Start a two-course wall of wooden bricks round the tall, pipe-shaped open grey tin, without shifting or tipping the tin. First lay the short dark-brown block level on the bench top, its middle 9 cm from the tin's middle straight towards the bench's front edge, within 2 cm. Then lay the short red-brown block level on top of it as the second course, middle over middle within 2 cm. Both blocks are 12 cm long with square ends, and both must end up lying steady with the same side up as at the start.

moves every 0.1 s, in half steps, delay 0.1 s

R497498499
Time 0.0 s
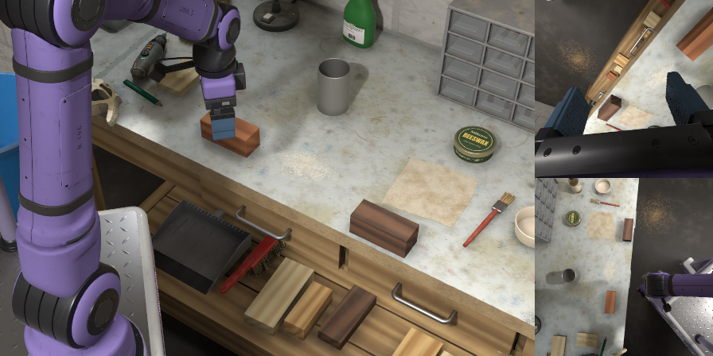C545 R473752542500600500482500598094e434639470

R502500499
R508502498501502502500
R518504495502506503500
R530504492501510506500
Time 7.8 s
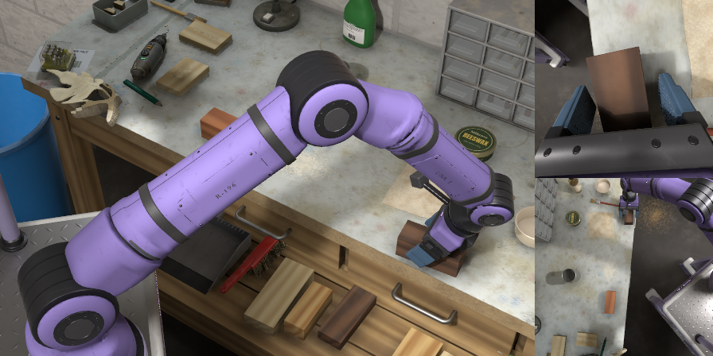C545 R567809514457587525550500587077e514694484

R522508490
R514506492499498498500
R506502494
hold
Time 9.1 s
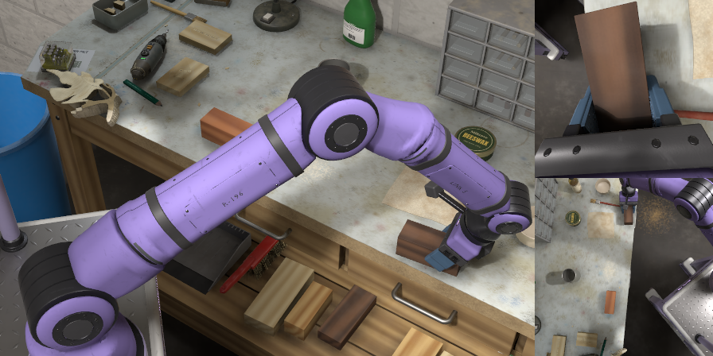C545 R572811512456587523547500588049e518699483

hold
hold
hold
hold
R497492499
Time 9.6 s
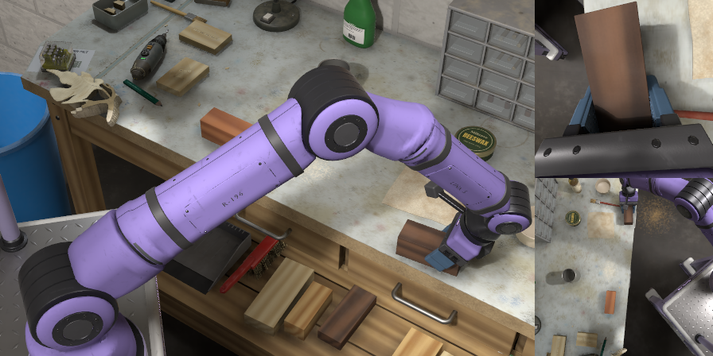C545 R572811512456587524547499588049e518699483

R497486502500500500500
R496474505
R492468511
R484462520
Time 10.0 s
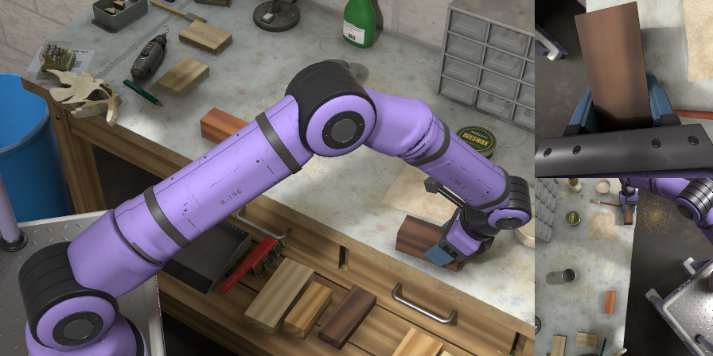C545 R572809512456587524547499588049e517697483

R475460530500502500500
R469460543
R465462552501502502500
R456468557501502502500
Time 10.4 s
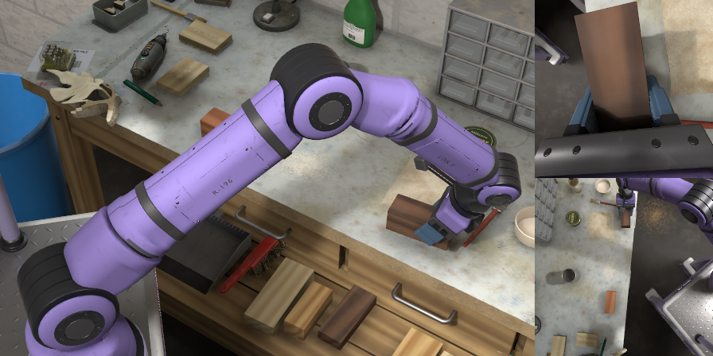C545 R567800520457587524548499588049e512691485

R451472560500502500500
R446480567500502500500
R445484574500504500500
R446486580
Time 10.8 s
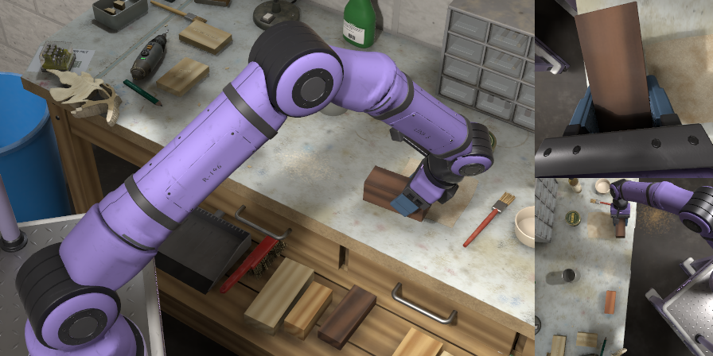C545 R556796534457587525550500587049e505685490

R447484585500502500500
R445490581500504500500e468494541
R446496576e470496540
R444500580503502501500e473502538
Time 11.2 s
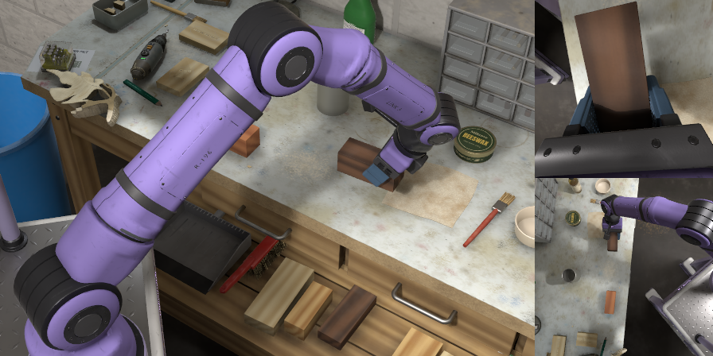C545 R545794552458587526552500585049e498682498

R445502581503504501500
R445506579
R451508576500502500500
R455510575500502500500
